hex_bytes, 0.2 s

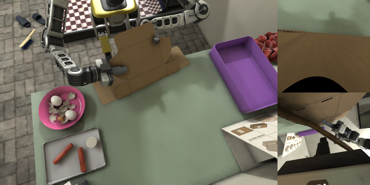R -40 588 330, 87 34 36, -38 1 92, 0. L 102 680 398, 23 62 -75, -96 -1 -29, 0. Base. Camera 1498, 4 94 35, 100 -4 0

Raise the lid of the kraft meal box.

7816917D5800800800FFF800800800800800800FFF800800800
